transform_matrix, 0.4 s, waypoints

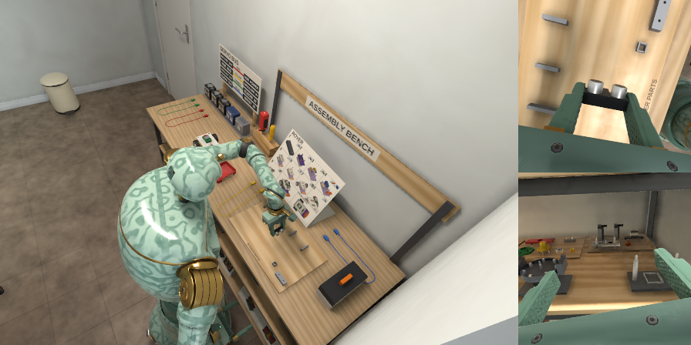R 208 -217 734, 96 26 -7, 27 -94 19, 110. L 414 -4 994, 12 -22 -97, -96 -29 -6, 45. Base. Camera 53 -538 2033, 28 62 -74, 95 -31 9
right matrix: 0.019 0.272 0.962 0.208 0.199 -0.944 0.263 -0.217 0.980 0.187 -0.072 0.734; gripper: 0.110
left matrix: 0.264 -0.957 0.121 0.414 -0.933 -0.285 -0.219 -0.004 0.244 -0.055 -0.968 0.994; gripper: 0.045
base: 0.000 0.000 0.000

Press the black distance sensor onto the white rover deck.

right matrix: 0.019 0.272 0.962 0.207 0.199 -0.944 0.263 -0.217 0.980 0.187 -0.072 0.734
left matrix: 0.272 -0.936 0.222 0.423 -0.945 -0.303 -0.120 0.142 0.180 -0.177 -0.968 1.027; gripper: 0.034
